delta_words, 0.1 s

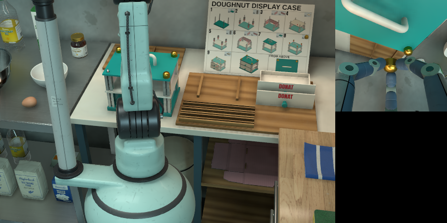R -158 821 1517, -8 90 43, -95 -20 24, 18, tips 0 -18 145, 14 9 145, -14 8 145. Base. Camera 1088, -2 61 79, 100 3 0

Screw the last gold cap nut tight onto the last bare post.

R left 18 down 1 near 15 ccw 7 close 15t500508497i492494495m508495496 B500500500
